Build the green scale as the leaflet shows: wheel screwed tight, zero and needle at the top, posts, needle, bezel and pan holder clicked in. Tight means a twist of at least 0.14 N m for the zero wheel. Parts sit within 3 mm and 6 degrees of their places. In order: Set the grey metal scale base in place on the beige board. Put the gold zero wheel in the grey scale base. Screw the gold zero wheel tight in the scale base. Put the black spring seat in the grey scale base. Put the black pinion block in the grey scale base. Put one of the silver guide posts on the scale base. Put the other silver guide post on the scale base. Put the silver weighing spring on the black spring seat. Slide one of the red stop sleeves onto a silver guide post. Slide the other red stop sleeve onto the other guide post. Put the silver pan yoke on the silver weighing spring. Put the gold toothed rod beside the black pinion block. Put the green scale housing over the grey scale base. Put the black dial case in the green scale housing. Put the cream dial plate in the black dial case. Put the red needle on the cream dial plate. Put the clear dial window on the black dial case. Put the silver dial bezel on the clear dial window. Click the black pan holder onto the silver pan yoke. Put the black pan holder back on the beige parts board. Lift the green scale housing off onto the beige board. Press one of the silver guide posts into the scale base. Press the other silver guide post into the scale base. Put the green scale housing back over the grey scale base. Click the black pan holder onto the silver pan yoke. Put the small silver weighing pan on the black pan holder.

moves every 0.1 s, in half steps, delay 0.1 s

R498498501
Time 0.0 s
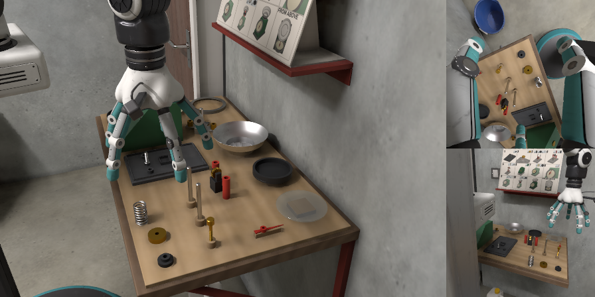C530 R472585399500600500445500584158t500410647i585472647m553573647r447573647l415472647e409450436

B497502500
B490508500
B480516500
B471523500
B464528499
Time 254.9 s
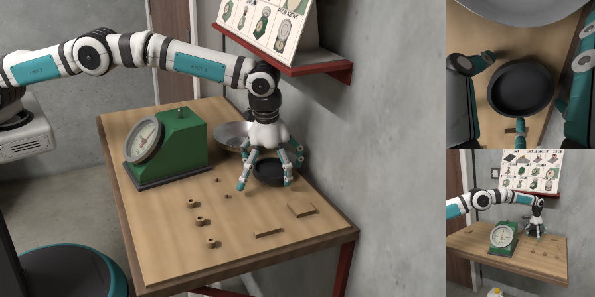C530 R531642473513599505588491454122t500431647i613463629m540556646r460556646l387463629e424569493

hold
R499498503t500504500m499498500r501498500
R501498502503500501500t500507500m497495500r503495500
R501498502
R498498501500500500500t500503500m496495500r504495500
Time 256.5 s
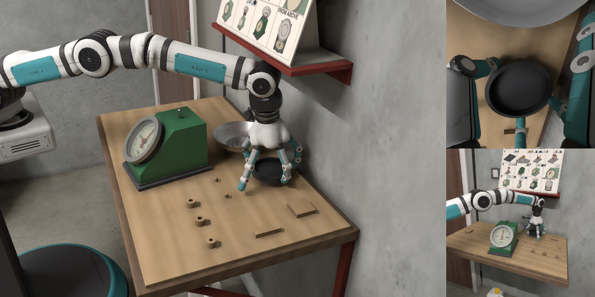C530 R531642473513599507588491454097t500441646i609464632m533545646r468545646l391465633e424570493

R492480493519500488500i494502505m490487498l506502505
R491482491520500490500i494502505l506502505
R481484485513500494500i494502504l506502504
R470486475505500497500i494502504l506502504
R452476461
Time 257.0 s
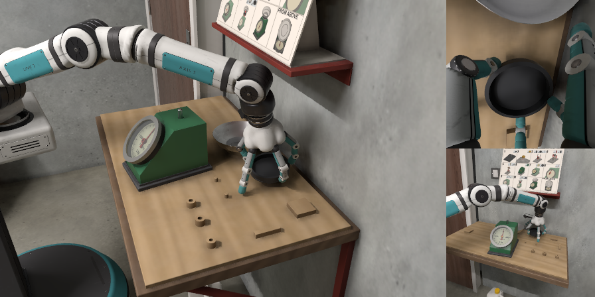C530 R529638470521596520588491453096t500441646i600468640m532545646r468544646l400468640e420563489

R434468452500498500500i495502503l505502503
R426452458498496501500
R426438472496494502500
R432424493494492501500i497501502l503501501
R439416512493490504500
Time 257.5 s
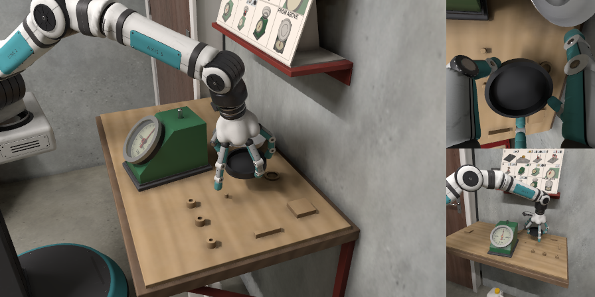C530 R511626461520596519589490456096t500441646i595470643m532545646r468544646l405470643e408545486

R445414529493486504500l503501501
R448418539491482504500i499500500l504501502
R443428546489478505500
R434438551489474505500
R430448552489476505500i498500500
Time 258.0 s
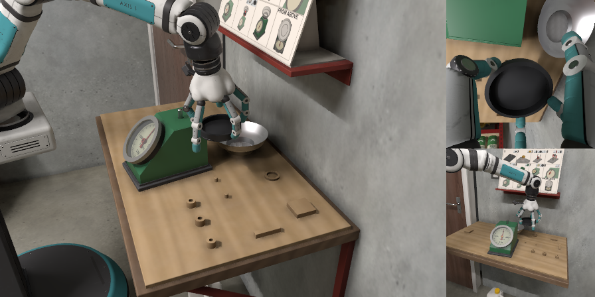C530 R496606470515598514595489472096t500441646i592470644m532545646r468544646l411471645e394528494

R432456552491480504500
R443470544496486504500i497501501
R461484530497492504500
R480494514
R493498504499498503500
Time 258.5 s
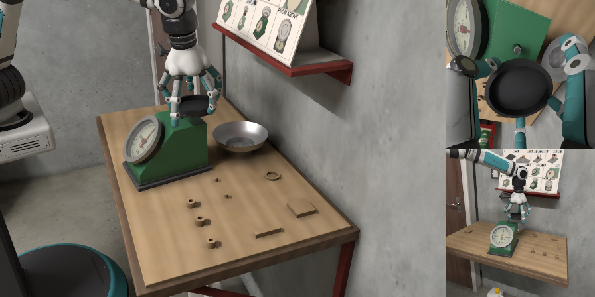C530 R482598481511599509599491486096t500441646i589471645m532545646r468544646l411471645e379518502

hold
R500498500
R496498502
R485498514502500499500
R471498528
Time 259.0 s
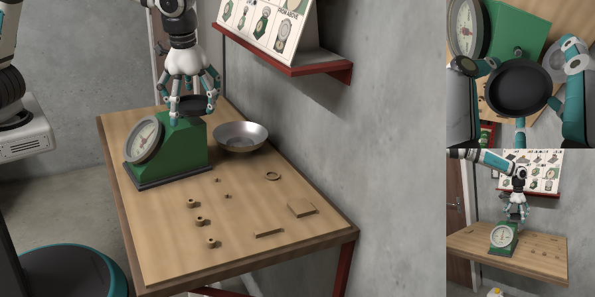C530 R481598481510599509599492486096t500441647i589471645m532545646r468544646l411471645e379518502

R460496537
R458498541
R469502531
R479506517503500501500
R492506506
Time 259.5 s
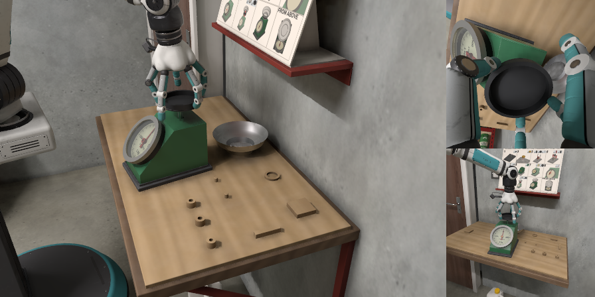C530 R473599490510599510599491486096t500441647i589471645m532545646r468544646l411471645e370514506

R498504501
hold
R497500499
hold
hold
hold
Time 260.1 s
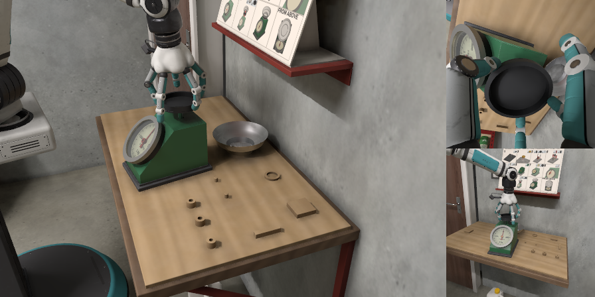C530 R472600491510599511599492486096t500441647i589471645m532545646r468544646l411471645e370514506

hold
hold
R499498498
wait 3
Rt500509499m495494499r505494499
Rt500501500m500500501r500500501
Rt500499500m500501500r500501500
hold
Rt500499500m500500499r500500499
Rt500499500m501501500r499501500
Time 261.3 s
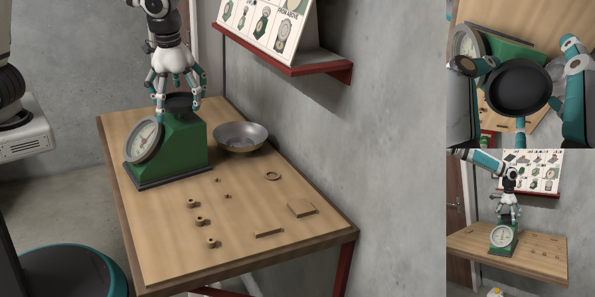C530 R472600490510599511599492486100t500439647i589471645m533546647r467546647l411471645e370514506

Rt500495501i502500499m503504500r497504500l498499499
R500496500498500501500t500491500i511496494m506508500r494507500l488496493
R498486501494500505500t500491500i516495491m506508500r494508500l484495490
R496476502487500511500l484495490
R496474502486500512500t500498499i512496491l488496492
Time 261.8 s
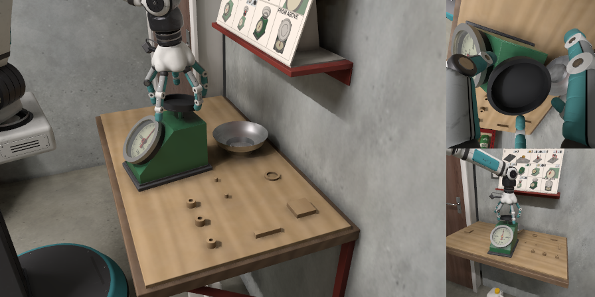C530 R472599490508599509599493486116t500431647i598468640m538552646r462552647l402468640e370514506

R498476501487500511500t500501499i509497492l491497493
R497484499t500502500i507498494l495498495
Rt500502500l497499497
Rt500502500i502499498
hold
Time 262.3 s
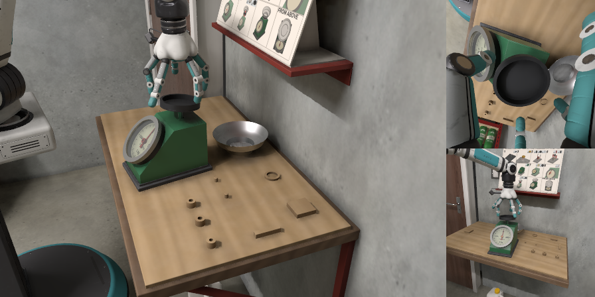C530 R472594490501600500599499487120t500431647i612464630m540555646r460554647l390464632e372515507

Rt500502500m499498500r501499500l497499497
Rt500505500m497495500r503496500
Rt500508500i501500500m495493500r505493500
Rt500510500m494491500r507491500
Rt500509500m493491500r507491500
Rt500506500m493491500r507491500
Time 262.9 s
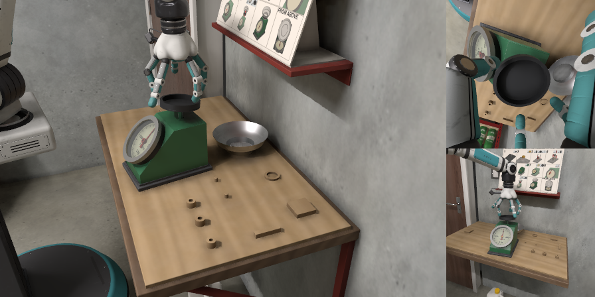C530 R472594490501600500599499487101t500441646i613463629m534547646r466547647l390464632e372515507

Rt500505500m497496500r503496500
Rt500504500m497496500r503496500
Rt500505500
Rt500505500
Ri499500501m498497500r502497500l498499498
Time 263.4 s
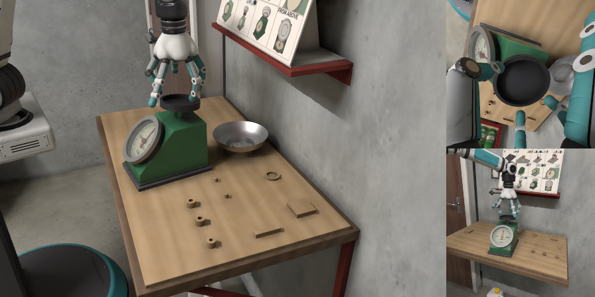C530 R472594490501600500599499487084t500449646i613463629m529540646r471540647l390464632e372515507

Rt500501500i499500500m500499500r500499500l497499497
hold
Ri500500499r500501500l497499497
Ri504499496m500501500
Rt500501500i504499496
hold
Ri504499496
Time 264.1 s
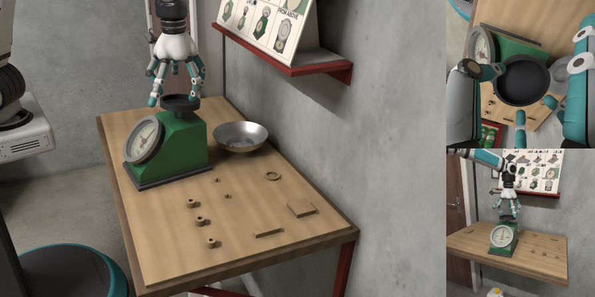C530 R472594490501600500599499487080t500452646i610464632m528539646r472539647l389464631e372515507

Ri504499496
hold
R497500499
R497506499499500503500
R496514500
R496514502
R498508501
R497506499
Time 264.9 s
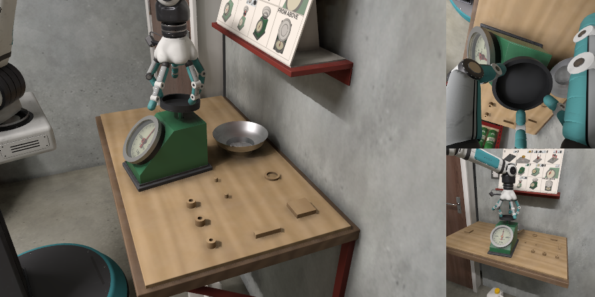C530 R471597491500600500599500487080t500452646i610464632m528539646r472539647l389464631e373515507

R497506499
R497504499
R497506499t500499500
R497508499r499500500
R498508501
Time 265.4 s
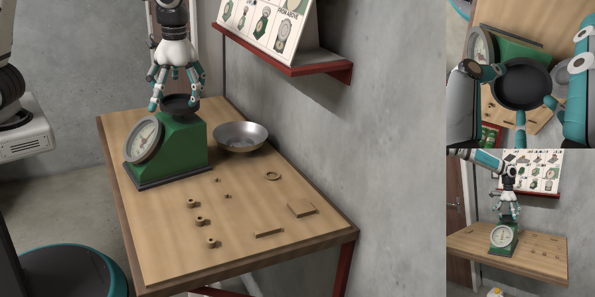C530 R471598490500600500599500487080t500452646i610464632m528539646r472539647l389464631e373515507

R498510501
R497512499
R497512499t500499501m501500501
R497512499
hold
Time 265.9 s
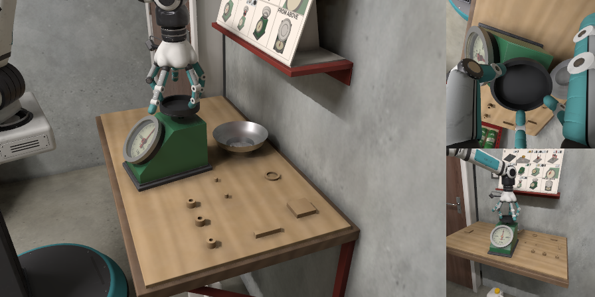C530 R471599491500600500599500487081t500452646i610464632m528539646r472539646l389464631e373515507

hold
R499476498
R500446500
R500434500
R497446499
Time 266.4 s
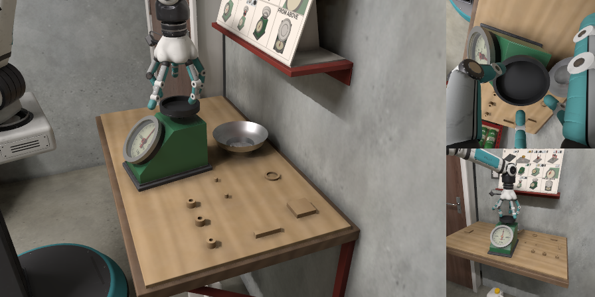C530 R471594490500600500599500487082t500451647i610464632m529539647r471539647l389464631e372515507

R497470499t500501499m500500499
hold
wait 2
Rt500499501i502499498
Rt500489502m506509502r494509502
Rt500466500i503499497m517524500r482525500
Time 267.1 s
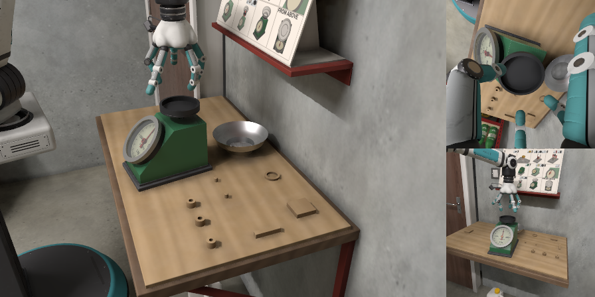C530 R471587491500600500599500487081t500452646i610464632m529539646r471539647l389464631e372515508

Rt500447490m530541492r470541492
Rt500449483i503499496m533545483r466547481
Rt500465482m525534481r476534481
Rt500482488i504499496m514519486r487518486
hold
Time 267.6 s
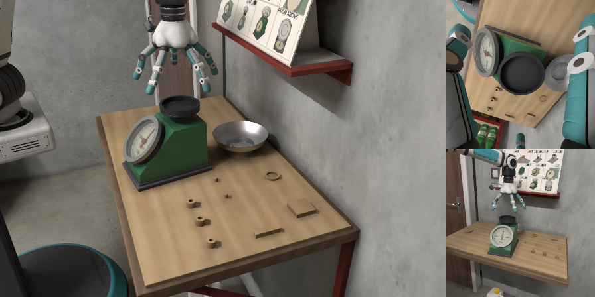C530 R471587491500600500599500487158t500393635i610464632m564588635r435590635l389464631e372515508

hold
Rt500496495
Rt500499497
Rt500500499i503499496
Rt500499499
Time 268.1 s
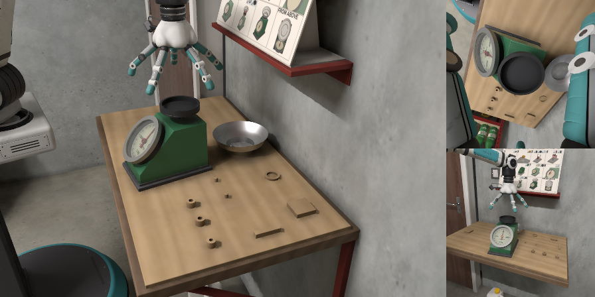C530 R471587491500600500599500487158t500384627i610464631m570596628r431595629l389464630e372515508

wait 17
Rt500503503i503499497m498498501r501498501l497499497
Rt500512509i501500499m495494506r505494506l502501501
Rt500512509i494502505m495494506r505494506l507502506
Rt500512509i492502506m495493506r505493506l507502506
Rt500513508i492502506m495493505r505493505l508503506
Rt500513508i492502506m495493506r505493506l508503506
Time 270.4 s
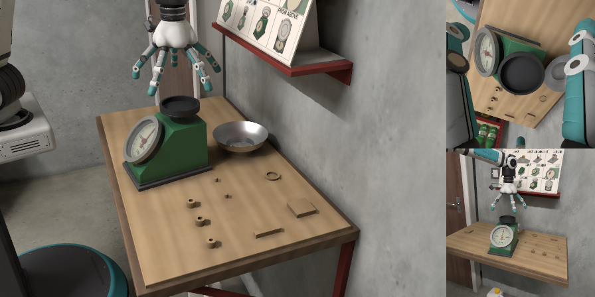C530 R471587491500600500599500487158t500395637i603467637m565589635r436589635l395466636e372515508

Rt500513507i492503505m495493505r505493505l508503505
Rt500514507i492503505m495493505r505493505l508503505
Rt500514506i491503505m495493505r505493505l509503505
Rt500514505i491503504m495493504r505493504l509503504
Rt500514504i491503504m495492504r505492504l509503504
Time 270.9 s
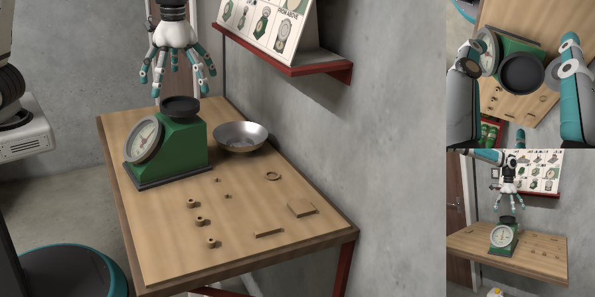C530 R471587491500600500599500487158t500417648i590471646m557579642r443578643l408470645e372515508

Rt500515504i491503504m495492504r505492504l509503504
Rt500515503i491503503m495492503r506492503l509503503
R497500499t500515502i491503503m494492503r506492503l509503503
R497504499t500515501i491503503m494492503r506492503l509503503
R497506499t500515500i491503502m494493502r506492502l509503502
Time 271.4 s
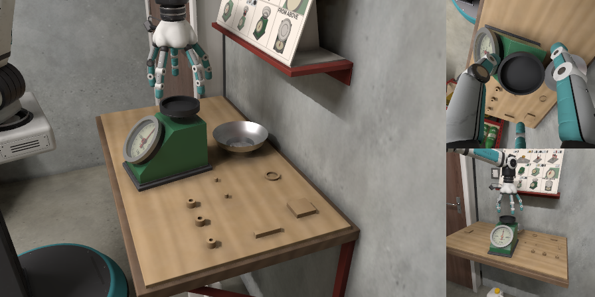C530 R471587491500600500599500487135t500439654i576475652m549567648r451567648l423475651e372515508

R498506501t500515499i491503502m495493502r506492502l509503502
R498506501t500515499i490503502m495494502r505493502l510503502
R497508499t500513499i490503502m496495502r504495502l510503502
R497508499t500511499i490503501m496495501r504495501l510503501
R499506498t500510499i490503501m496494501r504494501l510503501
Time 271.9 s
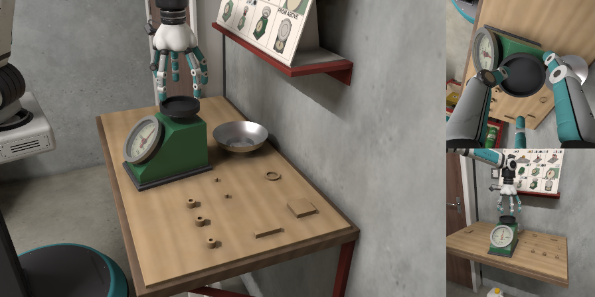C530 R471589491500600500599500487103t500463653i563480655m542558651r459556651l436479654e372515508

R499504498t500510498i490503500m496494501r504494501l510503500
R497506499t500511498i490503500r504495501l510503500
R498506501t500511497i490503500m497496501r504495501l510503500
R498506501t500510497i491503499m497496501r504495501l509503499
R497506499t500510497i491503499m497496501r504495501l509503499
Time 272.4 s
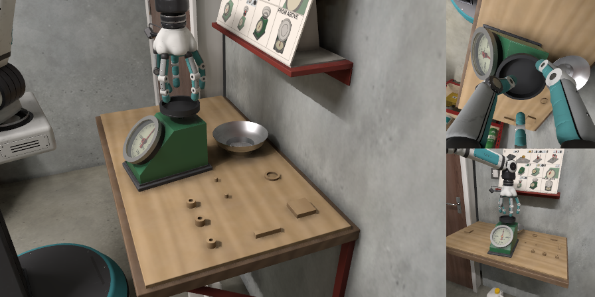C530 R471591491500600500599500487080t500479651i548484656m537551652r464549653l451484655e372515508

R497506499t500510497i491503499m497495501r504495501l509503499
R497506499i491503499m496495501r504495501l507502500
R497506499i491503499m496495501r504494501l506502500
R499506498i491503498m496495500r504494500l506502499
R500506500i491503498m496494500r505493500l507502499
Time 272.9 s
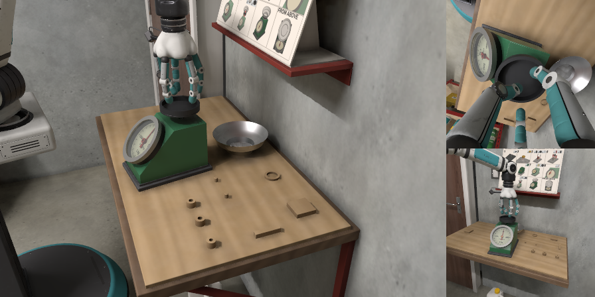C530 R471593490500600500599500487060t500492647i535489654m532544654r470541654l462488654e372515507

R498506501i492503498m496494500r505493499l507502499
R497506499i493502499r505494500l506502500
R497504499t500501499i493502498m496495500r504494499l506502499
R497504499t500502498i493502498m496495500r504495499l507502498
R498506501i493502498m496495500r504494499l507502498
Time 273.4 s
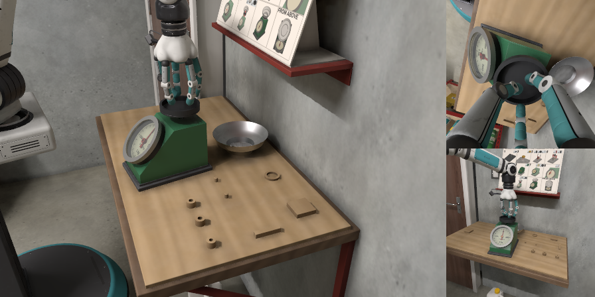C530 R471596490500600500599500487046t500492647i523492652m527537654r477532654l471491653e373515507

R497506499t500502499i494502499m496495500r504495500l506502499
Rt500502498i494502498m496495499r503495499l505502499
Rt500502498i494502498m496494499r504495499l506502499
Ri493502497m496494499r504494498l506502498
Ri494502497l506502498
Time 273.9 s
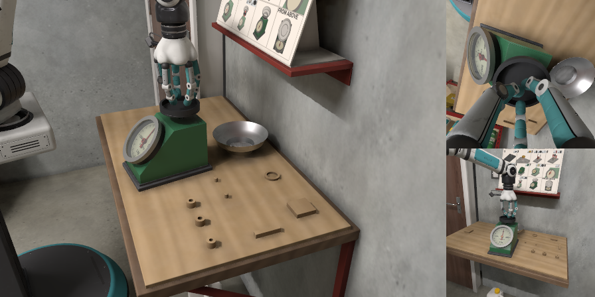C530 R471597490500600500599500487032t500495644i515495650m522530653r482525653l479493651e373515507

Rt500499504i494502498m489484494r509487495l510503497
R500502500t500500504i491503500m488483494r510486495l512504498
R500506500i490503500m489485495r509488496l511504500
R498506501m494491497r506492498
R497506499m495494499r505493501
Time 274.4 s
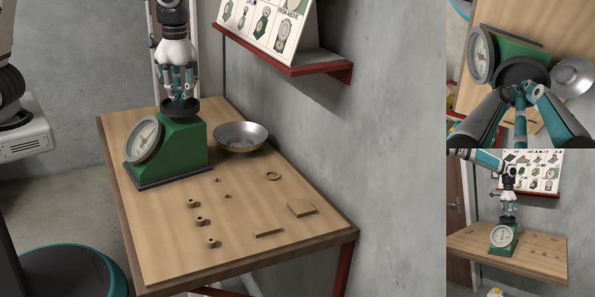C530 R471598490500600500599500487004t500497646i512497652m509512648r493510648l488496651e373515507

R497506499499500498500t500499500m495494501r505493501
R497506499m495493501
R498504501t500502499i488504495m495494497r506493495l512505495
R500506500t500508495i479508489m491489488r511485488l521508489
R500506500t500514491i470511482m486482481r516479481l531511482
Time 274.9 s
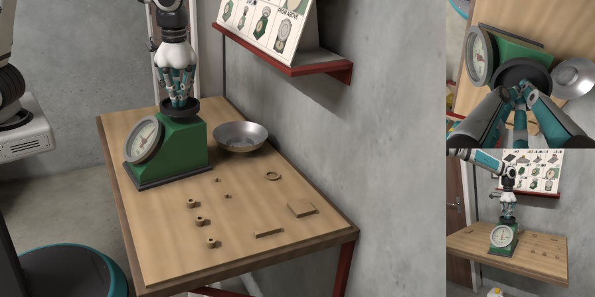C530 R471600491500600500599500487000t500496647i511495652m507507651r494507651l489495652e373515507

R497506499t500518487i463513475m483478476r520474476l537513475
Rt500521484i459514469m480474473r522470471l542514469
Rt500522482i456514465m479473470r523468467l544514465
Rt500524481i454514462m478471468r524466464l547514462
Rt500524481i453515461m478470467r524466463l547514461
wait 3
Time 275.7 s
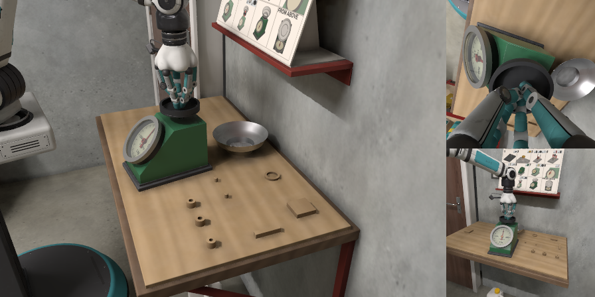C530 R471601491500600500599500487000t500498645i509498651m506507647r496507649l491498651e373515507

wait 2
R499500498
R499502498
R498502501
R498502501
R497504499
R497506499
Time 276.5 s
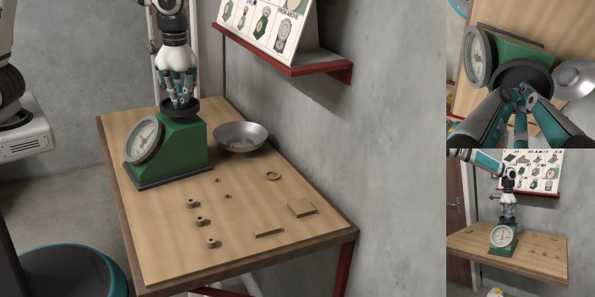C530 R471601491500600500599500487000t500498645i509498651m506507647r496507649l491498651e374515507

hold
R500508500
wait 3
R500508500
hold
R502508499
hold
R500508500
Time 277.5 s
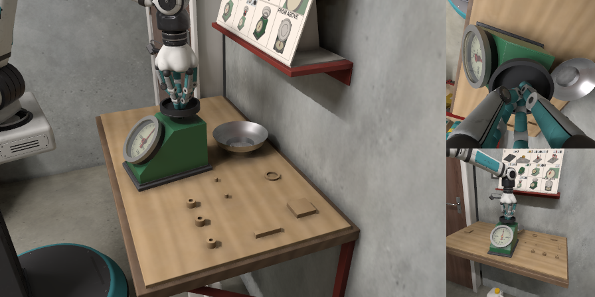C530 R472601490500600500599500487000t500498645i509498651m506507647r496507649l491498651e374515507

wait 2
R500504500
R500490500e502482499
R500472500e502464499
R498456501e500456500
R497454499e498458501
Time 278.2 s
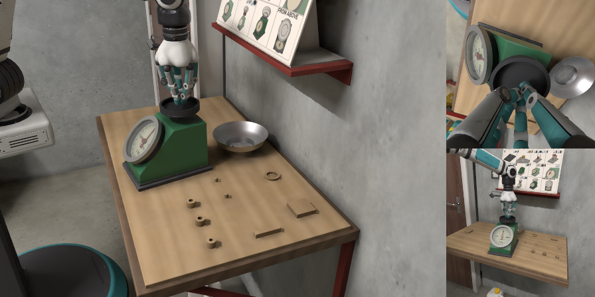C530 R472598491500600500599500487000t500498645i509498651m506507647r496507649l491498651e374512507

R497458499e500460500
R497472499e502468499
hold
hold
hold
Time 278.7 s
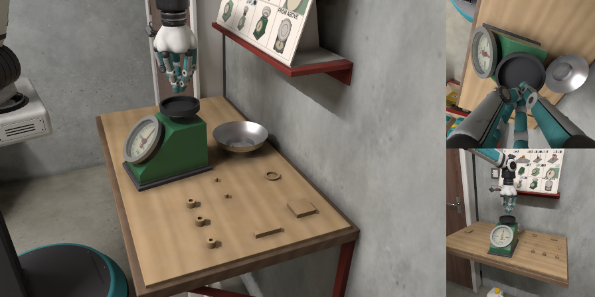C530 R472590491500600500599500487000t500498645i509498651m506507647r496507649l491498651e374503507

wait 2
Rt500517487i458513467m482476476r520472473l539512472
Rt500503498i482505490m491488490r510485488l516504492
Rt500467509i523492505m515521506r486518505l476491506
Rt500432508i569477500m535549505r465548504l432478500
Rt500418502i596470482m542560501r456561500l399468477
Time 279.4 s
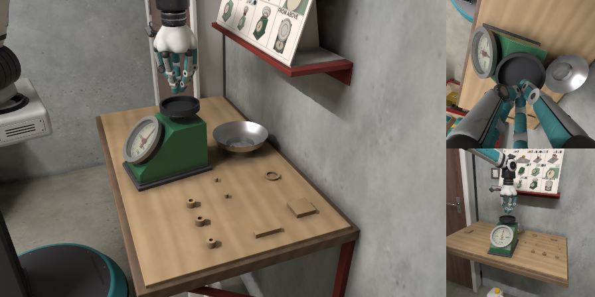C530 R472590491500600500599500487016t500484650i517494654m511514649r491512651l482493654e374503507

Rt500444494m534548495r465548495
Rt500474493m519526493
Rt500489496m509512495r490513494
Rt500495498
Ri504498496
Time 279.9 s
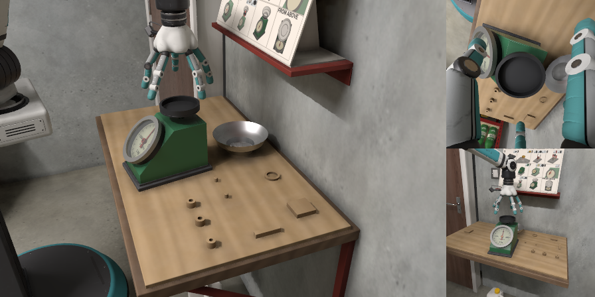C530 R472590491500600500599500487158t500411648i606466635m552571648r449570648l389464630e374503507

R497502499500498500500t500508500i506498494m499499500r500500499
R497512499500494500500t500511500m497496500r503496500
R497520499500490500500t500512500m495493500r505493500
R497524499500490500500t500509499m494492499r506492499
R496524500500492500500t500506499m494492499r506492499
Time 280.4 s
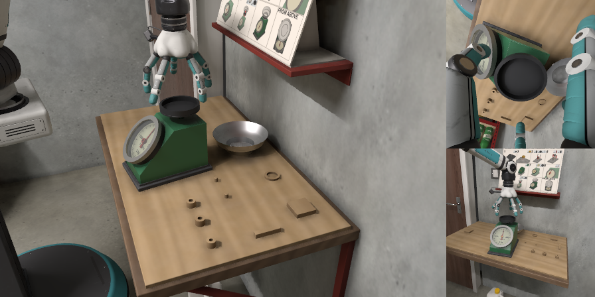C530 R472593491500600500600500492145t500422647i608465634m548566647r452566647l388463629e375503507

R496524500500492500500t500505499m494492499r506492499
R498524501500494500500t500504500m497496500r503497500
R498522501499496498500t500504500m497496500r503496500
R497520499t500498501m497496501r503496501
R497518499t500496500m499499500r501499500
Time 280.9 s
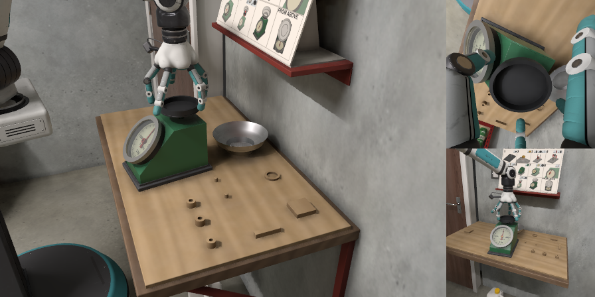C530 R471600491500600499600500498125t500430647i608465634m542557646r458557646l388463629e376504507

R497514499t500499500m499499500r501499500
hold
Rt500508500i503499497m496495500r504494500l502501502
Rt500503500i505498496m500501500r499500500l499500500
Ri504499496m501501500r499501500
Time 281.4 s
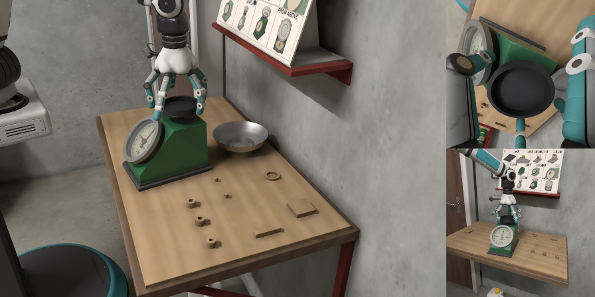C530 R471603491501600499600499497121t500429647i608465634m540555647r460555647l388463629e377504507

R500500500t500501500i504498496m499498500r501499500
R500500500501498502500t500504500m497496500r503496500
R500500500t500505500m497496500r503496500
Rt500505500m497496500r503496500
Rm497496500r503496500
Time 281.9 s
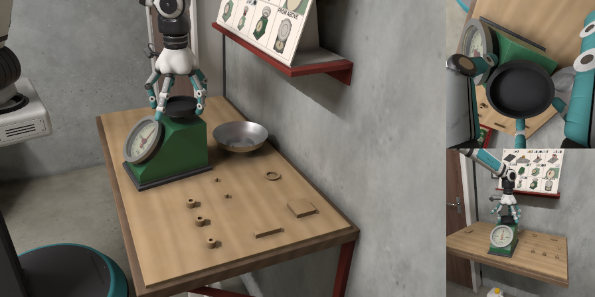C530 R472603491500600500600500498111t500435647i613463629m537551647r463551647l388464630e378505507

Rm497496500r503496500
Rt500502500m497496500r503496500
Rt500503500m497496500r503496500
Rt500504500m497496500r503496500
Rt500504500m497496500r503496500
